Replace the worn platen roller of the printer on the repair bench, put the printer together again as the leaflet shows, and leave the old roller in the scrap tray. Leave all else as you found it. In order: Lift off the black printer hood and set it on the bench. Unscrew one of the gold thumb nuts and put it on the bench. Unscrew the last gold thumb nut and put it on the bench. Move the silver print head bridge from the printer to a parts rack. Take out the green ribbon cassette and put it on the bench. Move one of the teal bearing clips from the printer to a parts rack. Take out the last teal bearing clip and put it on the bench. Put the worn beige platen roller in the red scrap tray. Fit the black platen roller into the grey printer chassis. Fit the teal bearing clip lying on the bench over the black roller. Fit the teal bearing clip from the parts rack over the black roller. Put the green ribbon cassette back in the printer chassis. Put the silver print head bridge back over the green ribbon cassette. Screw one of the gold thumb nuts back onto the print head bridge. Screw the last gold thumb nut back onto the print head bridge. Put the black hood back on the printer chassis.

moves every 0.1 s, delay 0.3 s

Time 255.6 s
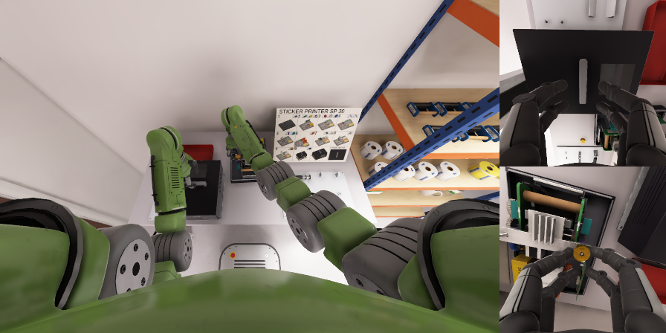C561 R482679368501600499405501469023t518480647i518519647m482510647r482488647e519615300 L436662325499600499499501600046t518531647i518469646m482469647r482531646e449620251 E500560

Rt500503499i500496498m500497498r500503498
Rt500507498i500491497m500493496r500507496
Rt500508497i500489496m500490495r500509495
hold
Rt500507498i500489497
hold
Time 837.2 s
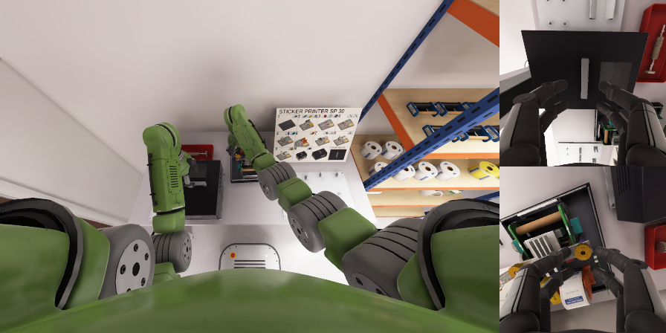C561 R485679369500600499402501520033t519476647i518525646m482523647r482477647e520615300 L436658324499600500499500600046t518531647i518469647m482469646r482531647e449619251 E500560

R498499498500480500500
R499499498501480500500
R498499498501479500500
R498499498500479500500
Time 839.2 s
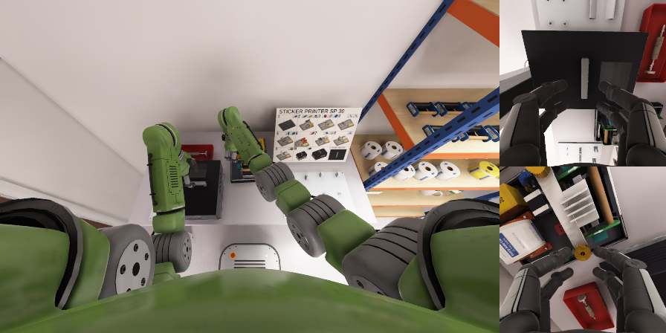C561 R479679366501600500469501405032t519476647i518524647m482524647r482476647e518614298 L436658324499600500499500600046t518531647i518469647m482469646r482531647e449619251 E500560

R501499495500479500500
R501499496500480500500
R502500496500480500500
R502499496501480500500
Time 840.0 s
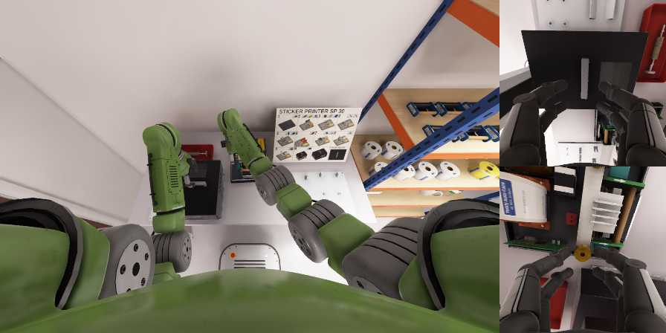C561 R480679363501600501527501404032t519476647i518524647m482524647r482476647e518615296 L436658324499600500499500600046t518531647i518469647m482469646r482531647e449619251 E500560

R503499495500480500500
R503499496500480500500
R503499497500480500500
R503498498500480500500
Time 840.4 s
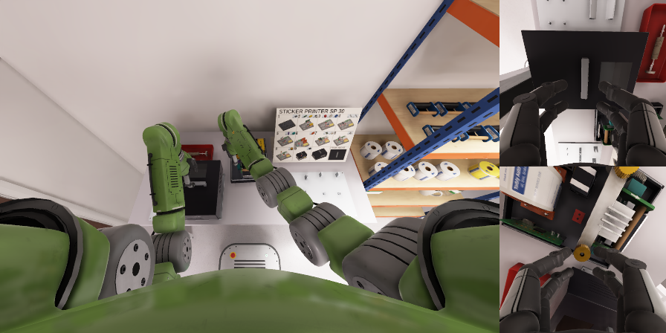C561 R480679362501600502554501416032t519476647i518524647m482524647r482476647e519616295 L436658324499600500499500600046t518531647i518469647m482469646r482531647e449619251 E500560

R503499497500480500500
R503499497500480500500
R504500497500480500500
R504499498500480500500
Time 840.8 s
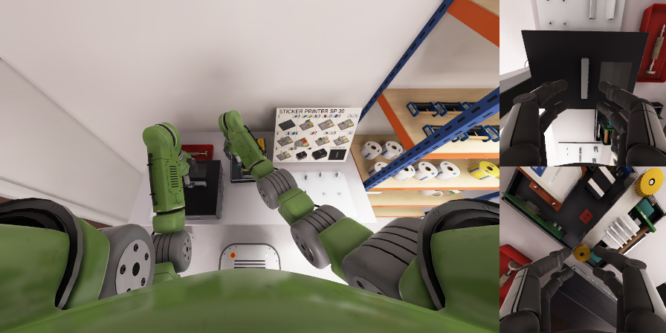C561 R481679361500600502576501435032t519476647i518524647m482524647r482476647e520616294 L436658324499600500499500600046t518531647i518469647m482469646r482531647e449619251 E500560

R504499498500479500500
R504500498500479500500
R505500498500480500500
R504499498500480500500
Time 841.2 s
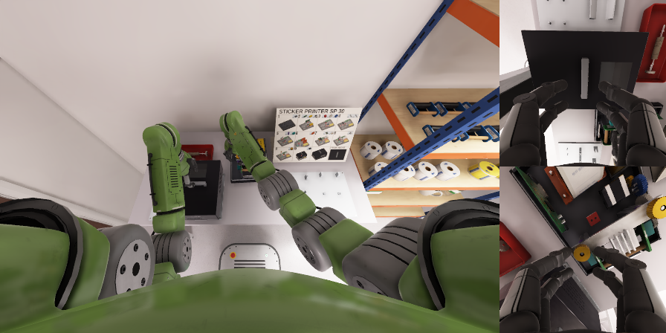C561 R482679360500600502591501459032t519476647i518524647m482524647r482476647e521616293 L436658324499600500499500600046t518531647i518469647m482469646r482531647e449619251 E500560

R504499498500480500500
R503499498500482500500
R503499499500489500500
hold
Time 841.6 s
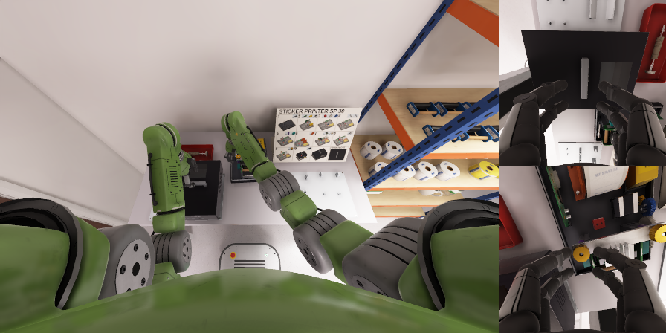C561 R484679360500600501599501488032t519476647i518524647m482524647r482476647e521616292 L436658324499600500499500600046t518531647i518469647m482469646r482531647e449619251 E500560

R501499499
hold
hold
hold
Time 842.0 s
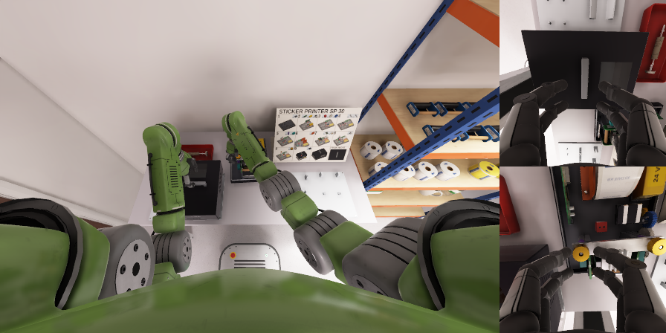C561 R484679360500600501600500501032t519476647i518524647m482524647r482476647e522616292 L436658324499600500499500600046t518531647i518469647m482469646r482531647e449619251 E500560

R500499499500500501500
hold
R500500499
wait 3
Rt500506500i500495500m500495500r500505500
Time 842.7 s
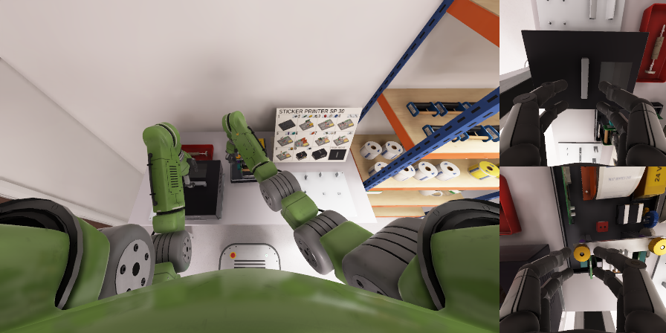C561 R484679360499600501600501501032t519476647i518524647m482524647r482476647e522616292 L436658324499600500499500600046t518531647i518469647m482469646r482531647e449619251 E500560

hold
Rt500506500i500495500m500495500r500505500
Rt500506500i500495500m500495500r500506500
Rt500501500i500498500m500495500r500505500
Rt500500499i500499500m500495500r500506500
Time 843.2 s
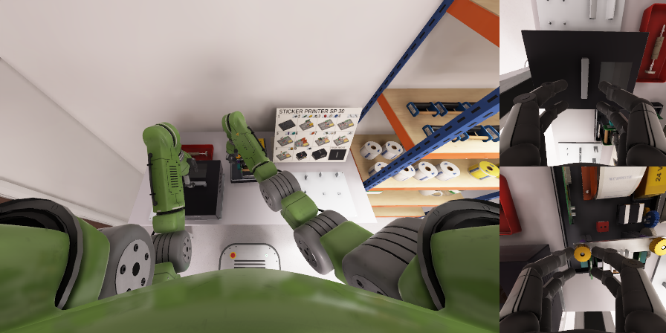C561 R484679360499600501600501501023t519481647i518520647m482520647r482480647e522616292 L436658324499600500499500600046t518531647i518469647m482469646r482531647e449619251 E500560

Rm500495500r500506500
Rm500495500r500506500
R501499499m500495500r500506500
Rm500495500r500506500
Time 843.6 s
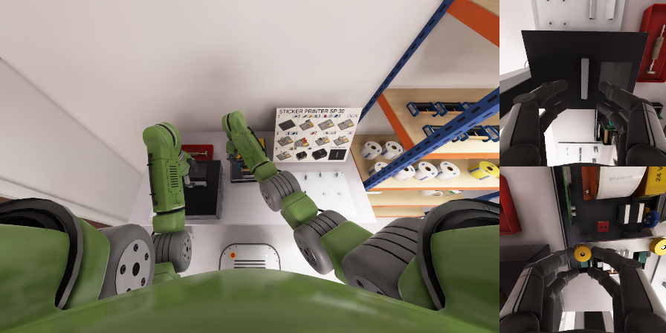C561 R484679360499600501600501501022t519481647i518520647m482514647r482487647e522616292 L436658324499600500499500600046t518531647i518469647m482469646r482531647e449619251 E500560

Rm500494500r500505500
Ri500496499m500498499r500502499
Rt500505498i500491497m500494497r500506496
Rt500509497i500486495m500490494r500511494
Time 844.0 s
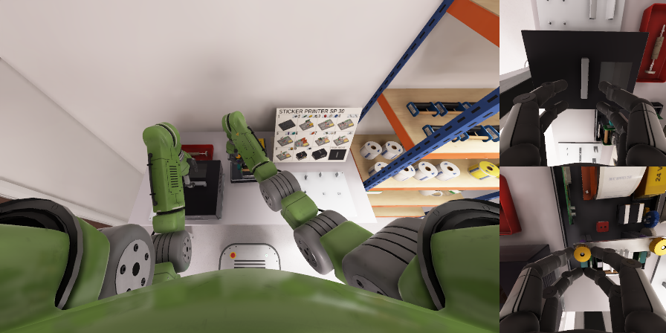C561 R484679360499600501600501501023t519481647i518520647m482509647r482493647e522616292 L436658324499600500499500600046t518531647i518469647m482469646r482531647e449619251 E500560

Rt500509497i500486495m500489494r500512494
Rt500509497m500489495
hold
R500498499500504500500
R499498499500511500500
R499499499500517500500
R498499499500520500500
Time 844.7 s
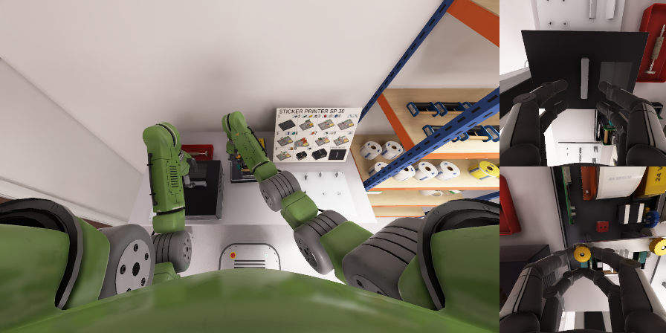C561 R484679360499600501600501500019t519482646i518518647m482506646r482495646e522616292 L436658324499600500499500600046t518531647i518469647m482469646r482531647e449619251 E500560

R498499499500520500500
R498499499500520500500
R498498499500519500500
R498498500500519500500
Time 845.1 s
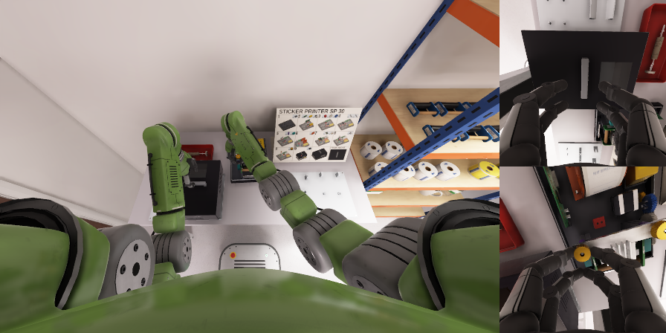C561 R483679360499600501597501477019t519482646i518518647m482506646r482495646e521616293 L436658324499600500499500600046t518531647i518469647m482469646r482531647e449619251 E500560

R498499500500520500500
R498499500501520500500
R498498501501520500500
R499498501500519500500
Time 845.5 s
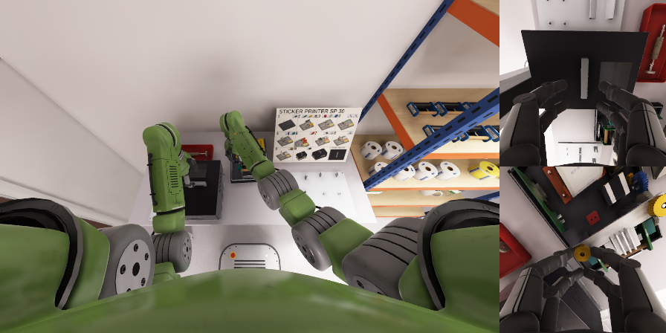C561 R482679360500600501587501451019t519482646i518518647m482506646r482495646e520616293 L436658324499600500499500600046t518531647i518469647m482469646r482531647e449619250 E500560

R499499501500519501500
R499499501500519500500
R499499501500520500500
R499499502500520500500
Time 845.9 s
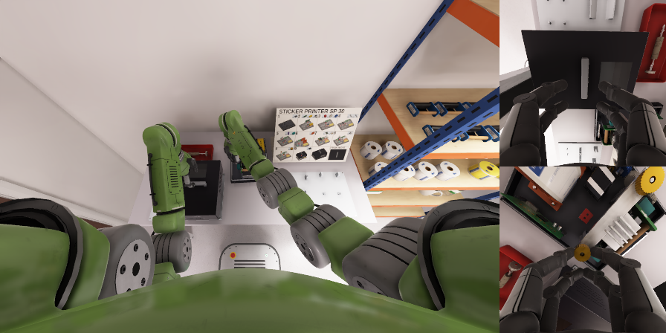C561 R481679361500600501570501429019t519482646i518518647m482506646r482495646e520616294 L436658324499600500499500600046t518531647i518469647m482469646r482531647e449619251 E500560

R499499502500520500500
R499499502500519500500
R500499502500519500500
R500499502500519500500
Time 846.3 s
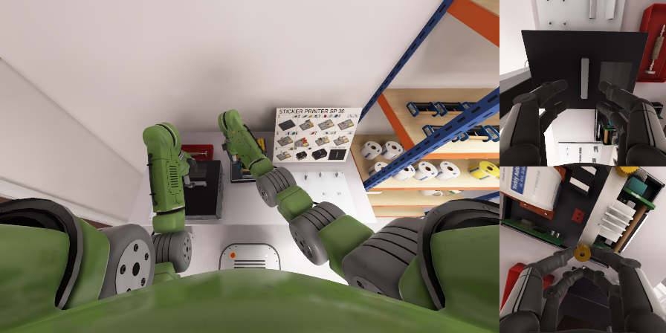C561 R480679362500600501547501412019t519482646i518518647m482507646r482495646e519616295 L436658324499600500499500600046t518531647i518469647m482469646r482531647e449619251 E500560

R500499502501519500500
R501499502501520500500
R501499502500520500500
R501498502500519500500
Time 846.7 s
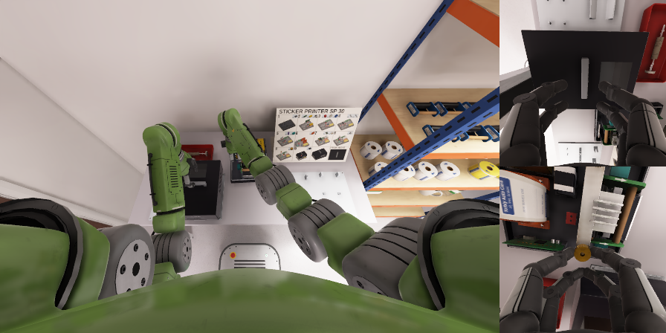C561 R479679363500600500521500402019t519482646i518518647m482507646r482495646e518615296 L436658324499600500499500600046t518531647i518469647m482469646r482531647e449619251 E500560

R501498502500519500500
R501498502500519500500
R502499502500520500500
R502499502500520500500
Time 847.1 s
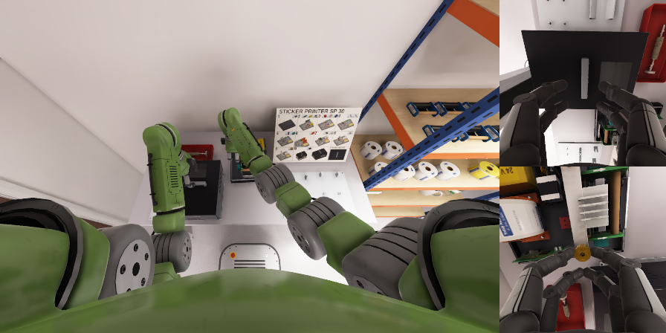C561 R479679364501600501493501400019t519482646i518518647m482507646r482495646e518615297 L436658324499600500499500600046t518531647i518469647m482469646r482531647e449619251 E500560

R502498502500520500500
R502498501500519500500
R502499501500519500500
R502498501500519500500
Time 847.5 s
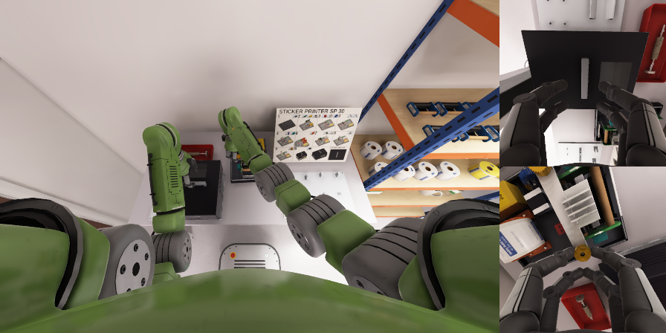C561 R480679366501600500465500406019t519482646i518518647m482507646r482495646e518614298 L436658324499600500499500600046t518531647i518469647m482469646r482531647e449619251 E500560

R502498501500519500500
R503498501500519500500
R503498501500520500500
R503498501500520500500
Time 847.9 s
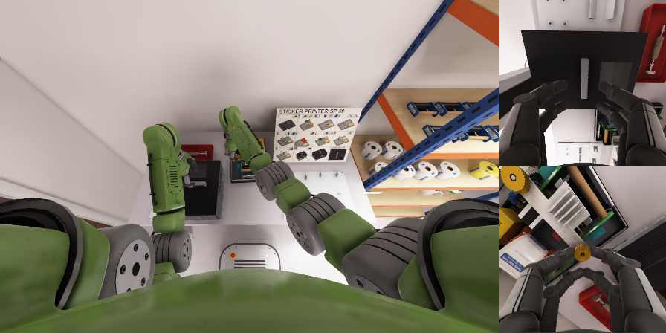C561 R480679367501600500441500419019t519482646i518518647m482507646r482495646e518614299 L436658324499600500499500600046t518531647i518469647m482469646r482531647e449619251 E500560

R503498501500520500500
R503498500500519500500
R503498500500519500500
R503499500500520500500
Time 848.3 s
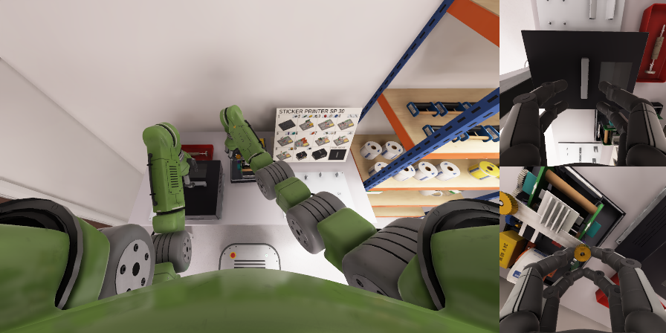C561 R481679368501600499421500439019t519482646i518518647m482507646r482495646e518614300 L436658324499600500499500600046t518531647i518469647m482469646r482531647e449619251 E500560

R503499500500520500500
R503499499500519500500
R504499499500519500500
R504498499500520500500
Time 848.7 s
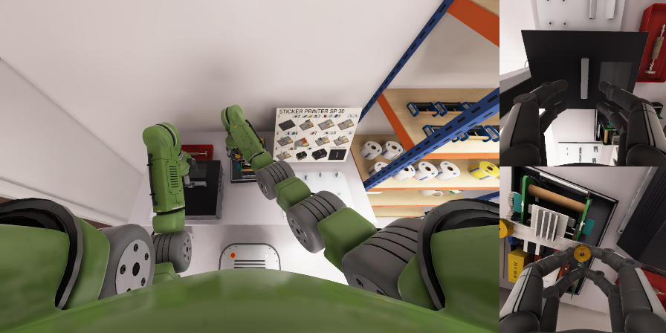C561 R482679368501600499407500463019t519482646i518517647m482506646r482495646e519614300 L436658324499600500499500600046t518531647i518469647m482469646r482531647e449619251 E500560

R504498499500520500500
R504499499500520500500
R504499498500519500500
R504499498500519500500
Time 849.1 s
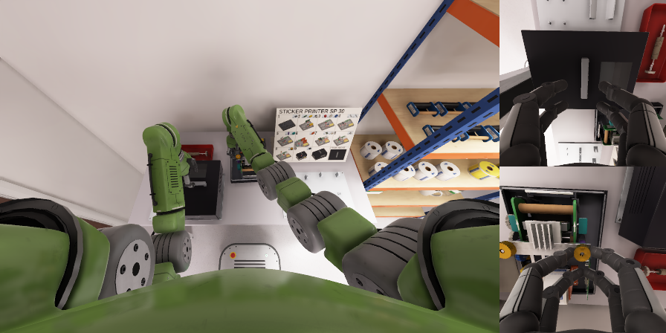C561 R483679368500600499400500491019t519482646i518517647m482507646r482495646e519615300 L436658324499600500499500600046t518531647i518469647m482469646r482531647e449619251 E500560

R504499498500519500500
R504498498500520500500
R504498498500520500500
R504498498500520500500
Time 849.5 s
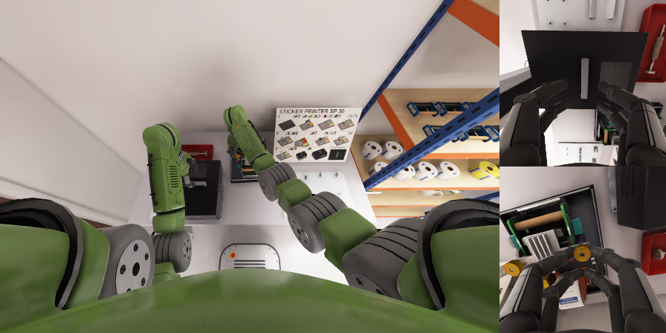C561 R485679368500600499402500518019t519482646i518517647m482507646r482495646e520616299 L436658324499600500499500600046t518531647i518469647m482469646r482531647e449619251 E500560

R504498498500519500500
R504499497500519500500
R503499498500515500500
R502499498500508500500
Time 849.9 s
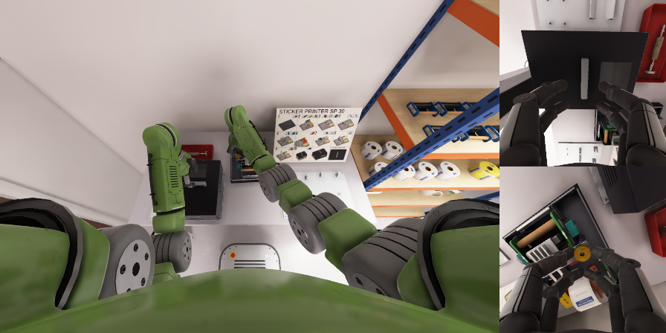C561 R486679368500600499411501545019t519482646i518517647m482507646r482495646e521617299 L436658324499600500499500600046t518531647i518469647m482469646r482531647e449619250 E500560

hold
hold
Rt500507498i500490497m500492497r500508497
Rt500502499i500497499m500497499r500503499
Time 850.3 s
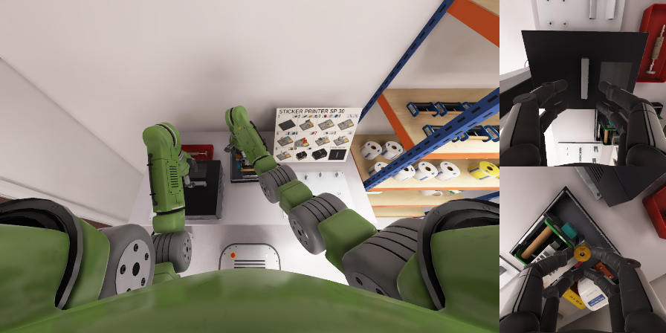C561 R486679368500600499420501560019t519482646i518518647m482507646r482495646e521618298 L436658324499600500499500600046t518531647i518469647m482469646r482531647e449619251 E500560

Rt500499500i500501500m500501500r500499500
Rt500499500i500501500r500499500
Rt500498500i500502500m500502500r500498500
Rt500498500i500502500m500502500r500498500
Rt500495500i500505500m500507500r500493500
Rt500494500i500505499m500514500r500485500
Rt500497500i500503499r500486500
R501498499t500501500i500501500r500490500
Rt500502500m500504500
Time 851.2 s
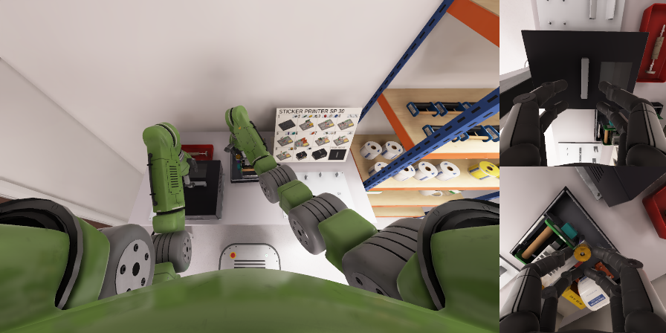C561 R486679368500600499420501560027t518478647i518522647m482511646r482491646e521618298 L436658324499600500499500600046t518531647i518469647m482469646r482531647e449619251 E500560

Rt500501500
R501499499500499500500i500499500r500499500
R500499499500492500500
R499499500500484501500
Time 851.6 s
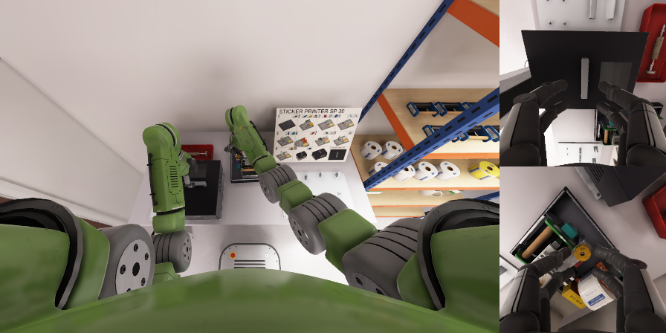C561 R486679368500600499420501560032t518476647i518525647m482523646r482477646e521617298 L436658324499600500499500600046t518531647i518469647m482469646r482531647e449619251 E500560

R498499500500480501500
R498499500500480500500
R498499500500480500500
R498499500500480500500
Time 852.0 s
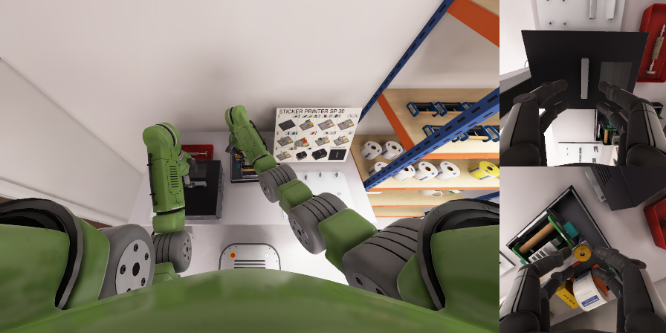C561 R486679368500600499412500547032t518476647i518524647m482524646r482477646e521617299 L436658324499600500499500600046t518531647i518469647m482469646r482531647e449619251 E500560

R498499500500479500500
R498500499500479500500
R498499499501480500500
R498499499501480500500
